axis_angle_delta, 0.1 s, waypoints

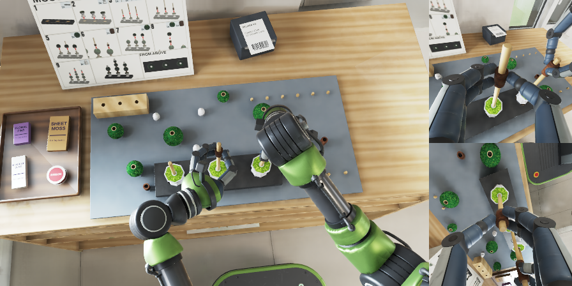R 502 38 226, -3 2 -100, -97 25 4, 9, tips 0 -14 145, 12 11 147, -12 13 146. L 496 160 238, 81 -39 -43, -42 -91 4, 13, tips 0 16 145, 12 -13 146, -12 -15 146. Camera 230 193 1082, 33 -3 -94, -11 -99 -1

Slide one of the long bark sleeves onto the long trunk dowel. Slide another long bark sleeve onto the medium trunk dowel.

right position: 0.0 0.0 -1.9; rotation: 0.61 -0.71 -0.35 0.1; gripper: 0.0; thumb: 0.0 0.6 -0.2; index: 0.0 -0.5 -0.2; middle: 0.0 -0.6 -0.2
left position: 0.0 0.1 -3.8; rotation: 0.56 0.74 0.38 0.1; gripper: 0.1; thumb: 0.0 -0.6 -0.2; index: 0.0 0.6 -0.2; middle: 0.0 0.6 -0.2
